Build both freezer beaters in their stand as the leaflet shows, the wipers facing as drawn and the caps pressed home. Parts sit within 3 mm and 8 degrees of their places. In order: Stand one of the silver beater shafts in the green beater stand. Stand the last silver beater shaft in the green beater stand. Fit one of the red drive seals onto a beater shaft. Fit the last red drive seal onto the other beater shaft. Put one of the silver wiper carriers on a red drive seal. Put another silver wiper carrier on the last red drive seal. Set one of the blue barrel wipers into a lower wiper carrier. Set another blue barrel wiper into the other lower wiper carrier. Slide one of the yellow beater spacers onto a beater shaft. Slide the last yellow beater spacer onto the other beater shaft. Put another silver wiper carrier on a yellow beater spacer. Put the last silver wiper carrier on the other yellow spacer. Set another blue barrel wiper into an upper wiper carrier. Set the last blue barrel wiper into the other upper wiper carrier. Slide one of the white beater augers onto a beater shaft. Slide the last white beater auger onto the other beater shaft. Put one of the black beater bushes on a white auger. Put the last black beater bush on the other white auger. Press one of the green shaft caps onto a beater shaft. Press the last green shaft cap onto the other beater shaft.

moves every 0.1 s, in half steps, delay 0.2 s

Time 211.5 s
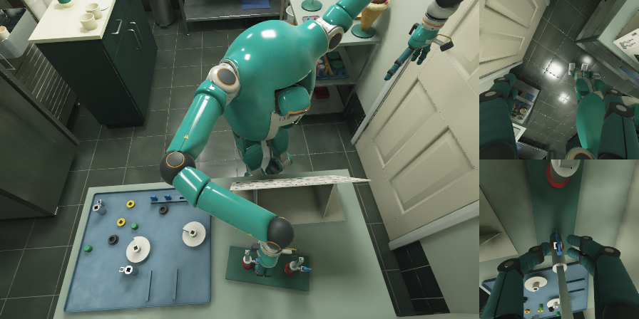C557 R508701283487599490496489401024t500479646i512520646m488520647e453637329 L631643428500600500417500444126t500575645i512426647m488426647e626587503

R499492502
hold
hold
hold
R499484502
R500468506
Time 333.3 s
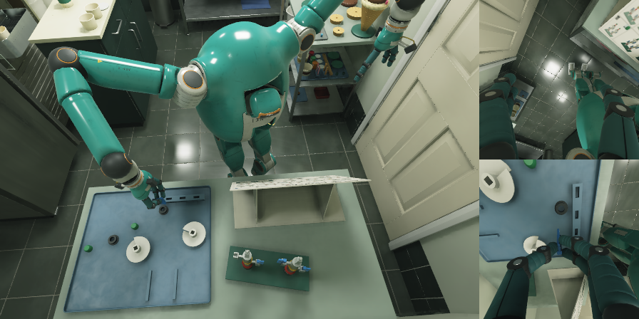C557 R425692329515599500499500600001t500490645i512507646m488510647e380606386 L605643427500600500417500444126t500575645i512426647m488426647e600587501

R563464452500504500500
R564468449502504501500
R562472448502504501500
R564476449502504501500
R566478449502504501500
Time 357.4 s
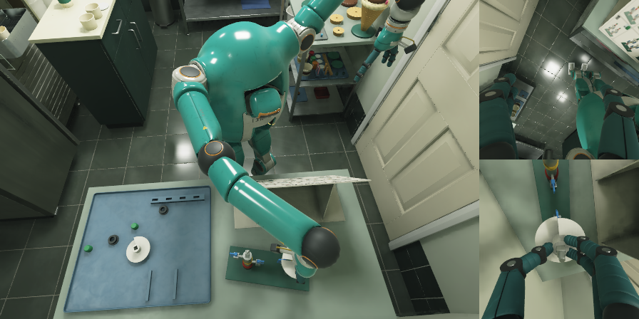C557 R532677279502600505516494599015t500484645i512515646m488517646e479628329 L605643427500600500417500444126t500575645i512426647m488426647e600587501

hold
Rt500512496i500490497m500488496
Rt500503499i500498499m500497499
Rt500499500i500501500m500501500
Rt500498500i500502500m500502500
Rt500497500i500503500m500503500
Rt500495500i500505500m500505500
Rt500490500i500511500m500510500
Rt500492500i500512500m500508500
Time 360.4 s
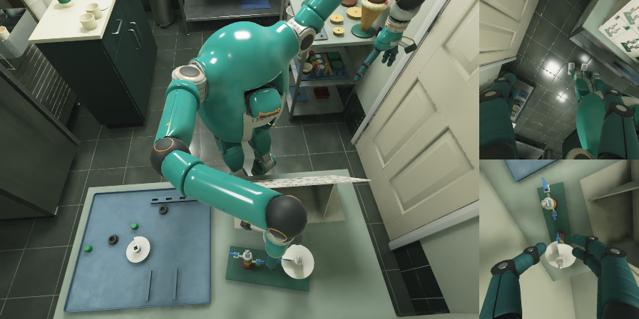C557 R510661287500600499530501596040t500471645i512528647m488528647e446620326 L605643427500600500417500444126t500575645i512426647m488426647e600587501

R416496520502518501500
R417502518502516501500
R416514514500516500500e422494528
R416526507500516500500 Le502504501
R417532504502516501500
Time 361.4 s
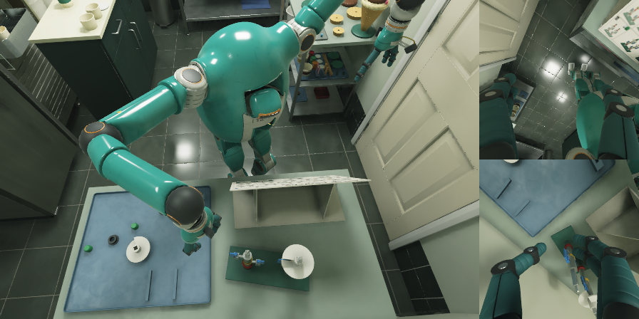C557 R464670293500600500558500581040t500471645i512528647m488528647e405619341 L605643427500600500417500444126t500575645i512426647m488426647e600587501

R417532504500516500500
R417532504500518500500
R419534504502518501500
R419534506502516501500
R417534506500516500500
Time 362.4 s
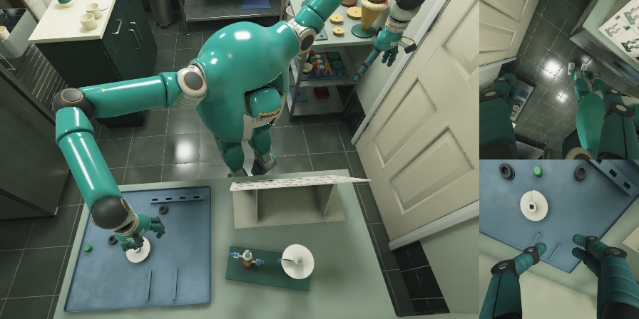C557 R418689296500600500581500559040t500471645i512528647m488528647e387613363 L605643427500600500417500444126t500575645i512426647m488426647e600587501

R439562496499512502500
R442562497500510500500
R456562499500508500500
R473560500
R489550501500502500500
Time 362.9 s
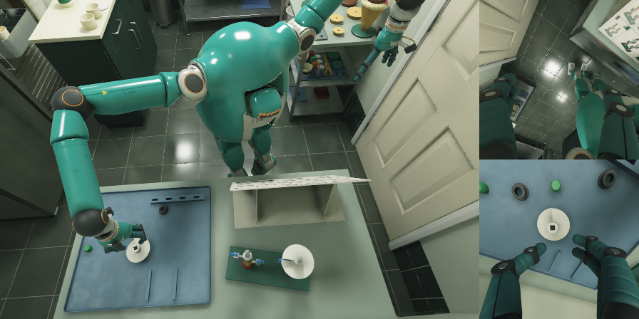C557 R401705296500600501587500549040t500471645i512528647m488528647e387615361 L605643427500600500417500444126t500575645i512426647m488426647e600587501

R497538501
R502520501
hold
R500500500
hold
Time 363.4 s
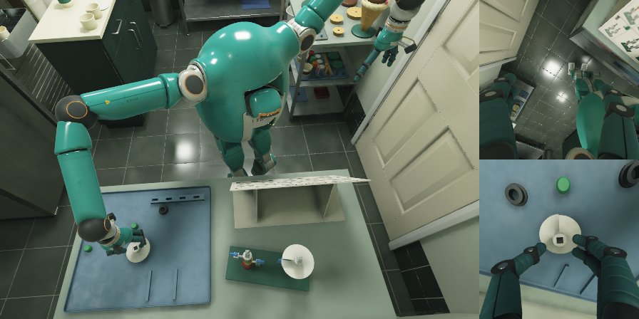C557 R399715296500600501588500547040t500471645i512528647m488528647e388618359 L605643427500600500417500444126t500575645i512426647m488426647e600587501

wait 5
R500504500
R501510498
R501514498
R498516499
R500520500
R500522500
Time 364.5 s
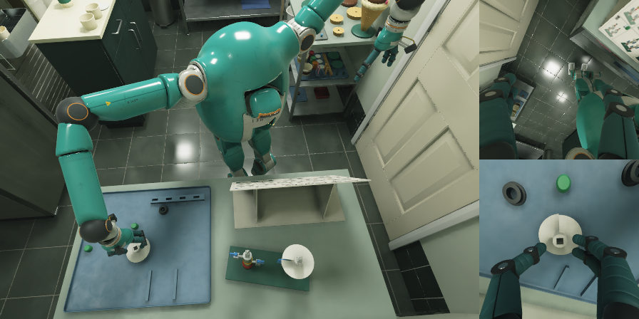C557 R399717295500600501588500547040t500471645i512528647m488528647e389619357 L605643427500600500417500444126t500575645i512426647m488426647e600587501

R500518500
R500514500
R500508500
hold
hold
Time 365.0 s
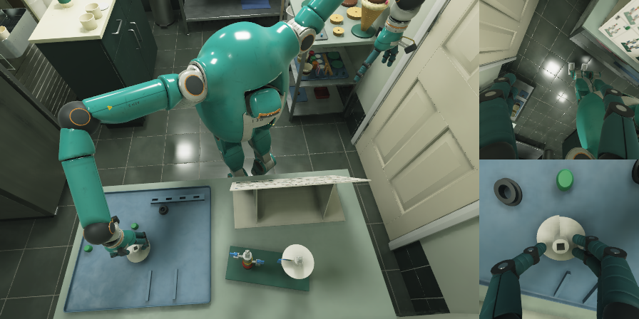C557 R399722296500600501588500547040t500471645i512528647m488528647e389621356 L605643427500600500417500444126t500575645i512426647m488426647e600587501

Rt500505500i500494500m500495500
hold
Ri500494500m500495500
Rt500504500i500494500m500495500
Rt500504500i500494500m500495500
Rt500504500i500494500m500495500
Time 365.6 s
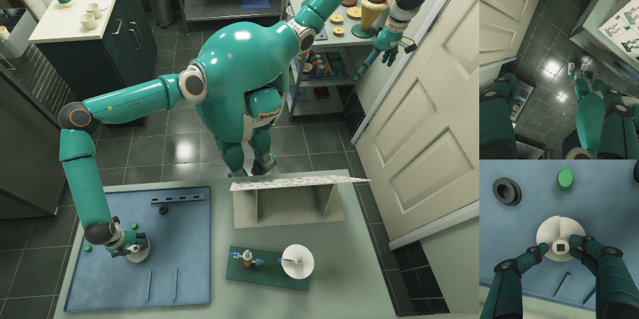C557 R399722295500600501588500547030t500476645i512523647m488523647e389621356 L605643427500600500417500444126t500575645i512426647m488426647e600587501

Rt500504500i500494500m500495500
Rt500504500i500497499m500495500
Rt500499500i500500499m500495500
Rt500503499i500495498m500497499
Rt500511496i500489497m500492497
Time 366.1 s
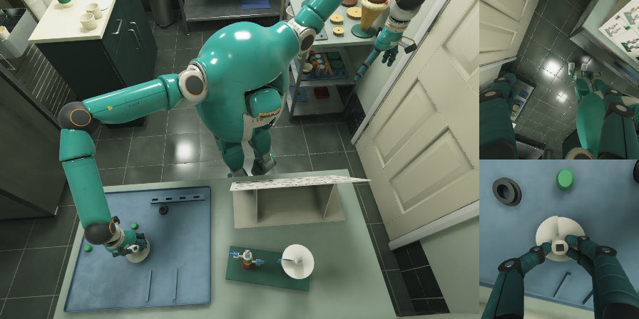C557 R399722295500600501588500547019t500480646i512517647m488517647e389621356 L605643427500600500417500444126t500575645i512426647m488426647e600587501

Rt500517494i500486496m500490496
Ri500488496m500490496
Rm500489496
hold
hold
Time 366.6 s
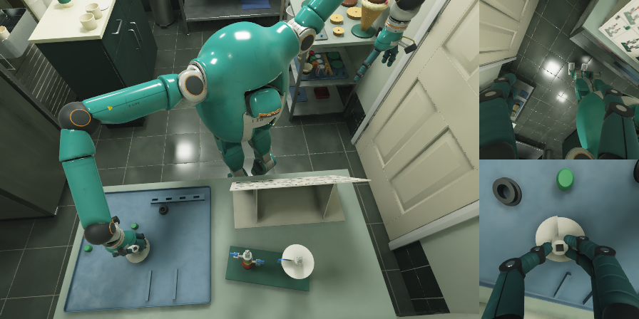C557 R398722295500600501588500547016t500482645i512515647m488515646e389621356 L605643427500600500417500444126t500575645i512426647m488426647e600587501

R500486500
R500468500
R498448499
R501436498
R517432499500494500500
R536434499500488500500
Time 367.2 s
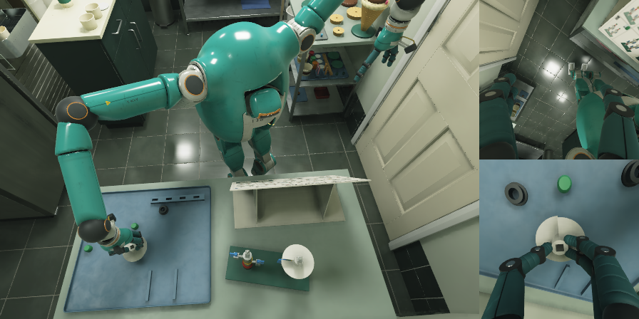C557 R398712295500600500588500547016t500482645i512515647m488515646e388617359 L605643427500600500417500444126t500575645i512426647m488426647e600587501

R548436500500484500500
R558438503500480500500
R564442503500478500500e497500503
R566446504500478500500
R566444504500478500500
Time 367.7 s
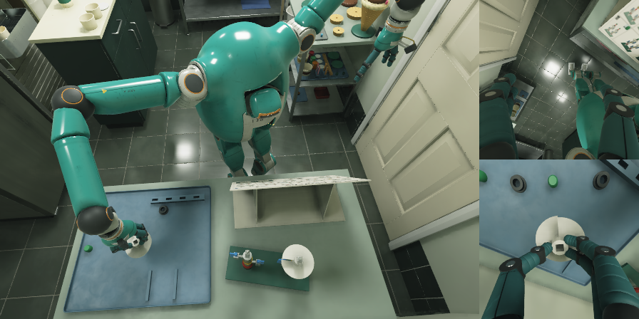C557 R412694296500600500579500561016t500482645i512515647m488515646e387614363 L605643427500600500417500444126t500575645i512426647m488426647e600587501

R563446505502478501500
R564444503500478500500
R565442499500478500500
R565444501500478500500
R566446502501478498500
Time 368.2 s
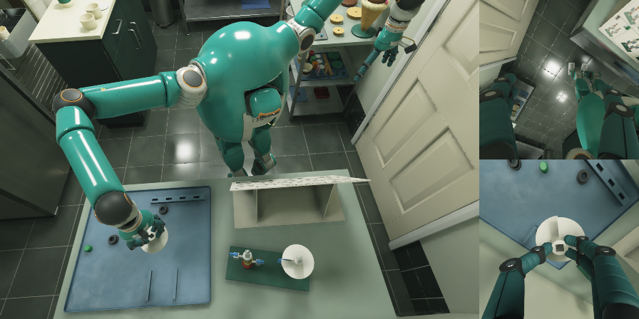C557 R430679297499600499565501576016t500482645i512515647m488515646e389614359 L605643427500600500417500444126t500575645i512426647m488426647e600587501

R571452501503478499500
R577462501502476501500
R582468500500476500500
R580470500500476500500
R580470498500476500500
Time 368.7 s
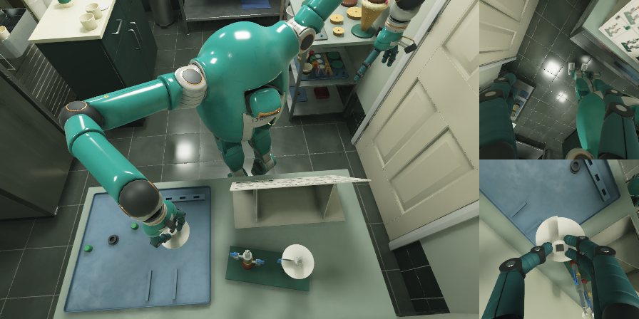C557 R450666297500600500546500589016t500482645i512515647m488515646e397616349 L605643427500600500417500444126t500575645i512426647m488426647e600587501

R583470494500474500500e556502455
R583472494500474500500
R583474496500476500500
R582474498501478498500
R582480498501480498500
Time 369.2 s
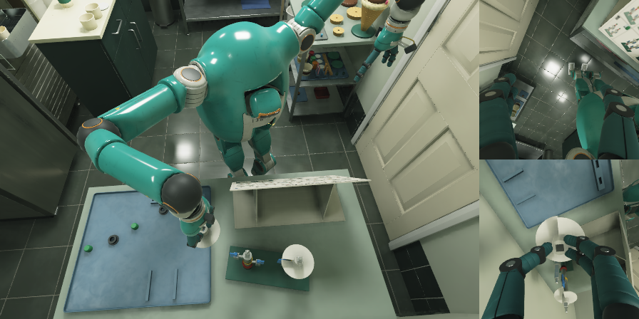C557 R473659296499600500524500597016t500482645i512515647m488515646e413618337 L605643427500600500417500444126t500575645i512426647m488426647e600587501

R584496499500488500500
R586508499
R580512500
R569508500e557498486
R552506501
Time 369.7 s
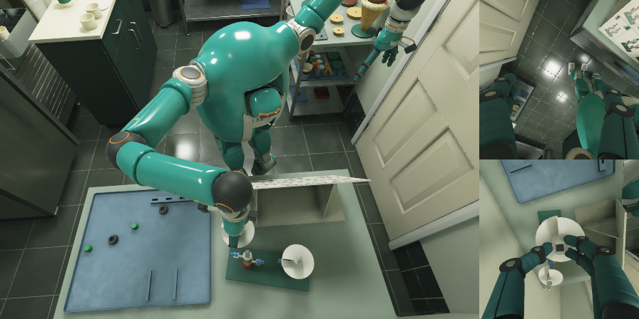C557 R495658296499600501515500599016t500482645i512515647m488515646e432619328 L605643427500600500417500444126t500575645i512426647m488426647e600587501

R535506501
R519506500
hold
R500498500
hold
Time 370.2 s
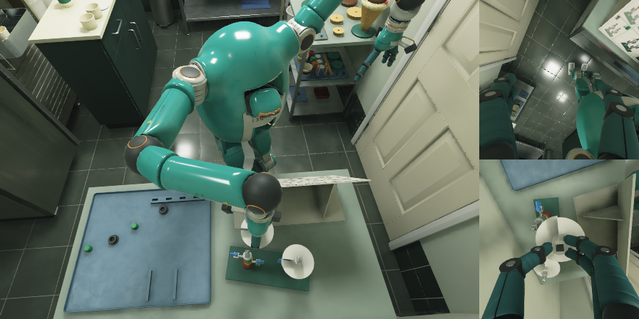C557 R504659296500600500515500599016t500482645i512515647m488515646e439619327 L605643427500600500417500444126t500575645i512426647m488426647e600587501

hold
hold
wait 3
R495500494
R491500487
R489500482500502500500
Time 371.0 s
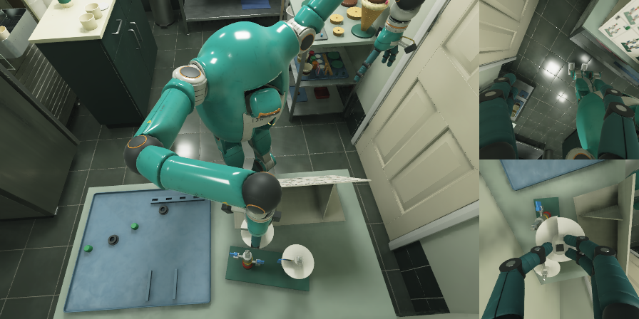C557 R504659295500600500515500599016t500482645i512515647m488515646e439619327 L605643427500600500417500444126t500575645i512426647m488426647e600587501

R486500477
R484500472500502500500
R485500468500502500500
R484500470500502500500
R485502474500502500500
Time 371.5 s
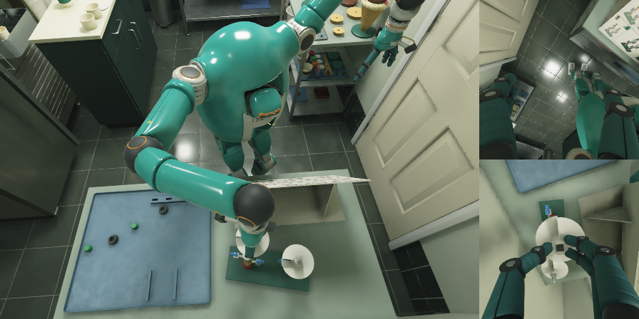C557 R500659288500600501517499599016t500482645i512515647m488515646e439619327 L605643427500600500417500444126t500575645i512426647m488426647e600587501

R487504481
R491504487
hold
hold
hold
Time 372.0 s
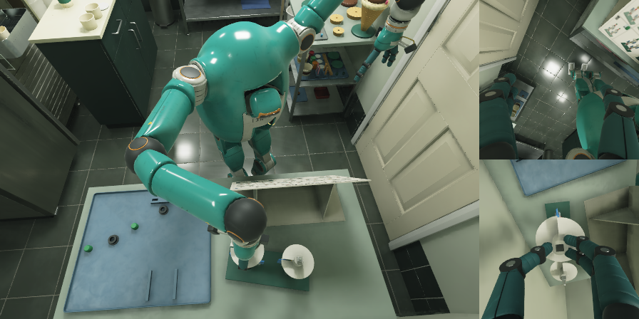C557 R497659284500600501518499598016t500482645i512515647m488516646e439620327 L605643427500600500417500444126t500575645i512426647m488426647e600587501

R500502500
R498506499
R498508499
R500508500
R500506500
R500506500
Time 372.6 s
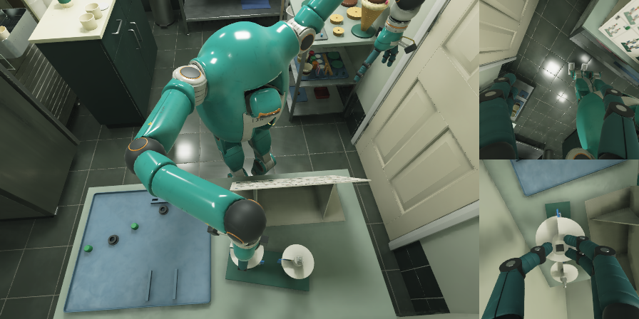C557 R497661284500600501518499598016t500482645i512515647m488516646e439621327 L605643427500600500417500444126t500575645i512426647m488426647e600587501

R500508500
R500508500
R500506500
hold
hold
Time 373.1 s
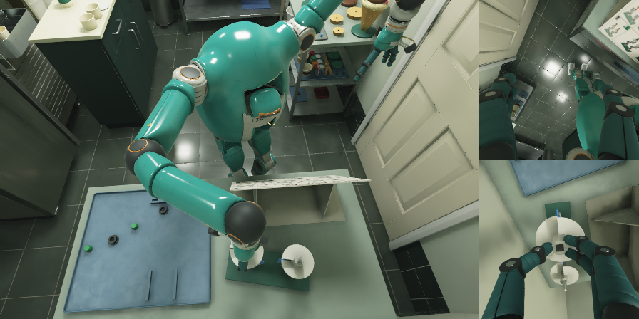C557 R497663284500600501518499598016t500482645i512515647m488516646e438622326 L605643427500600500417500444126t500575645i512426647m488426647e600587501

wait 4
R503502499
R504504499
R502504501t500515494i500489497
R500504500
R500504500
R500504500
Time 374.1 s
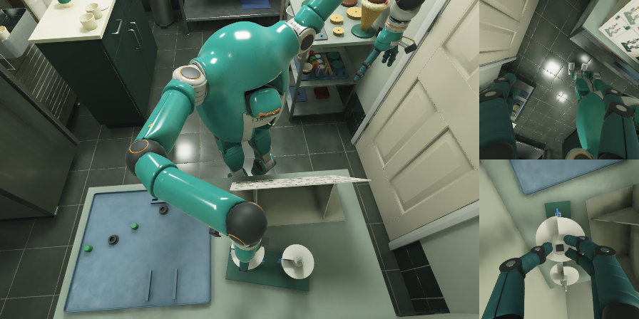C557 R497664284500600501518499598016t500482645i512515647m488516646e438622326 L605643427500600500417500444126t500575645i512426647m488426647e600587501

R498504499
R498504499
R498504499
R500504500
R500504500
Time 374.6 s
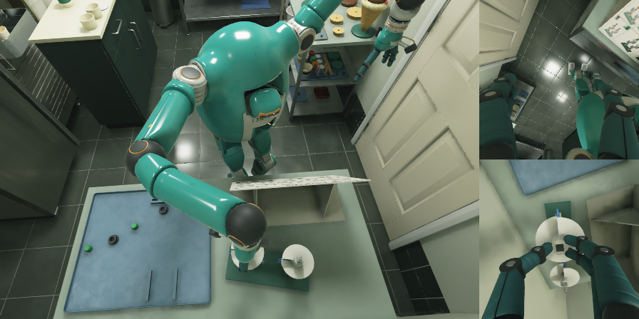C557 R497665284500600501517499598016t500482645i512515647m488516646e438623326 L605643427500600500417500444126t500575645i512426647m488426647e600587501

R500506500
R500508500
R502510501
R502510501
R500510500
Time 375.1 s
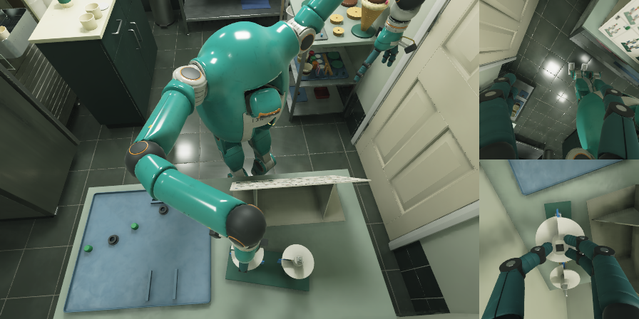C557 R497667284500600501518499598016t500482645i512515647m488516646e438623326 L605643427500600500417500444126t500575645i512426647m488426647e600587501

R500510500
R500510500
R500510500500498500500
R500510500
R500510500
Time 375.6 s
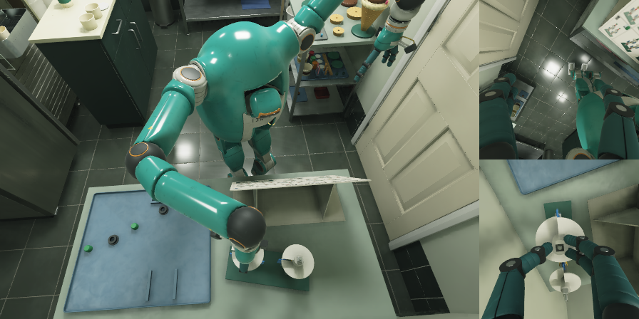C557 R497670284500600501517499598016t500482645i512515647m488516646e437625326 L605643427500600500417500444126t500575645i512426647m488426647e600587501

R500510500
R500510500
R500510500e497498501
R499512502
R499510502501498498500
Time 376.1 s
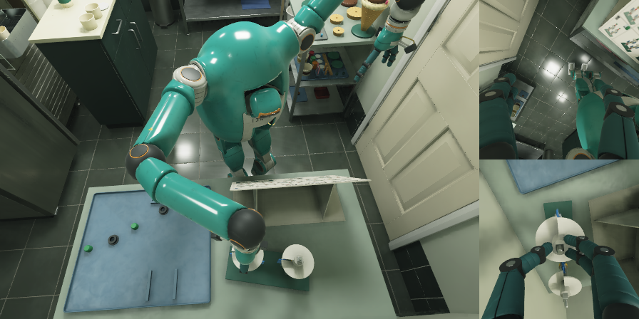C557 R497673284500600500517500599016t500482645i512515647m488516647e437626326 L605643427500600500417500444126t500575645i512426647m488426647e600587501

R500512500
R500510500
R500510500
R500510500
R500510500
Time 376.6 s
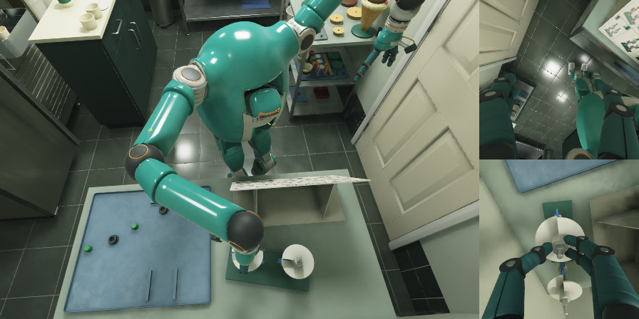C557 R497676284501600501516499599016t500482645i512515647m488516647e436627326 L605643427500600500417500444126t500575645i512426647m488426647e600587501

R500500500t500516493i500488495m500488495
Rt500518492i500486495m500486494
hold
Ri500487495
hold
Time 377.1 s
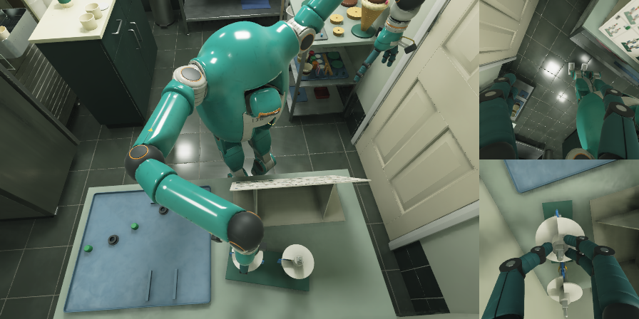C557 R497676284501600501516499599016t500482645i512515647m488515646e436627326 L605643427500600500417500444126t500575645i512426647m488426647e600587501

hold
Rt500517493m500487495
Rt500508497i500494498m500494498
Rt500499500i500501500m500501500
Rt500498500i500502500m500502500
Rt500497500i500503500m500503500
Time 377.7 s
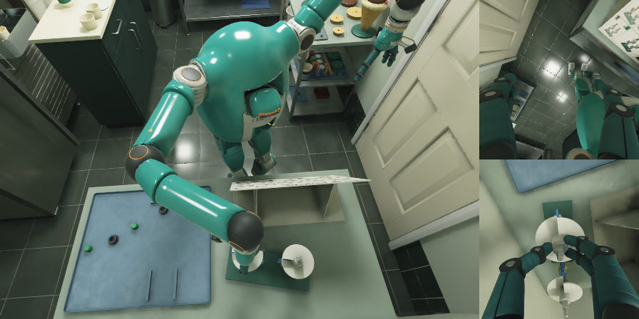C557 R497676284501600501516499599018t500481645i512516647m488516647e436627326 L605643427500600500417500444126t500575645i512426647m488426647e600587501

Rt500497500i500504500m500503500
Rt500491500i500511500m500509500
Rm500509500
Rt500495500i500508499
Rt500498500i500503499
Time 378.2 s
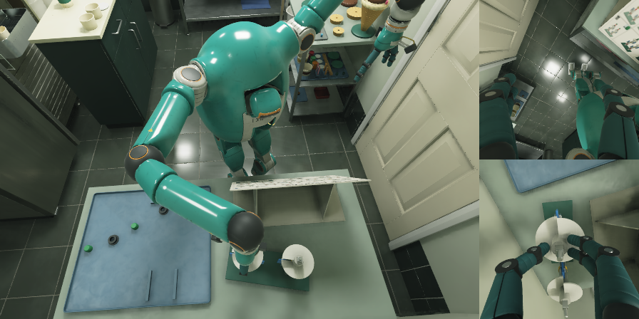C557 R497676284501600501516499599034t500473645i512525647m488524647e436627326 L605643427500600500417500444126t500575645i512426647m488426647e600587501

hold
Rm500501500
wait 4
R500486500
R501470503
R499452504499502502500
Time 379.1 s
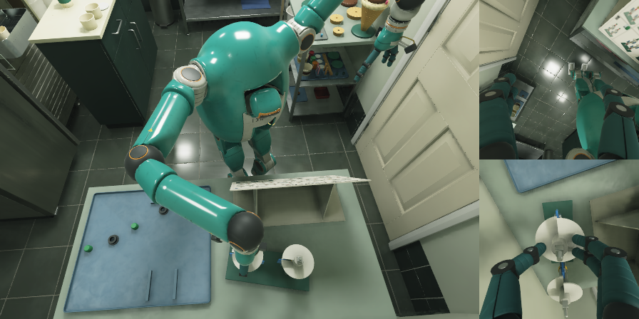C557 R497675284501600501516499599040t500471645i512528646m488528647e436626326 L605643427500600500417500444126t500575645i512426647m488426647e600587501

R492444506499506502500i500501500
R475452513499512502500
R455470524499520502500t500499500m500501500
R439492534500528500500i500501500
R431510539500530500500t500498500i500502500m500502500
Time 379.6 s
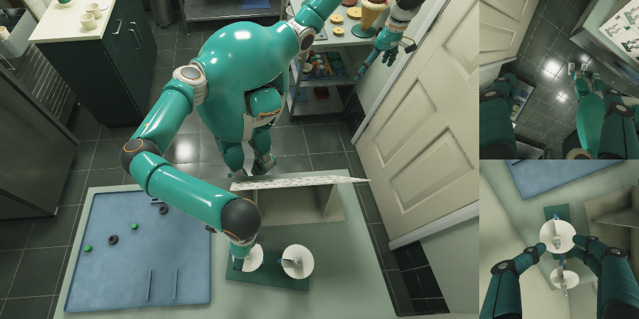C557 R492663287499600500525500597040t500471645i512528646m488528647e432621328 L605643427500600500417500444126t500575645i512426647m488426647e600587501

R429516539500532500500
R432516538501532498500t500498500i500502500m500502500
R431514539502532501500e428484543
R429514541502532501500t500498500i500502500m500502500
R429516539500532500500
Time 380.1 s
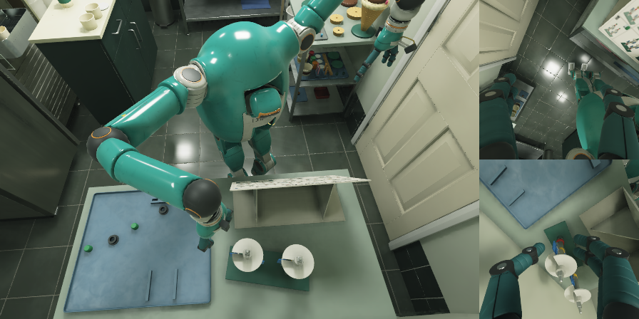C557 R473667298500600500553501585045t500469645i512531646m488530647e411619337 L605643427500600500417500444126t500575645i512426647m488426647e600587501

R428518536500530500500
R434528538502530501500
R439538540502530501500
R439542540502528501500
R439540540500526500500
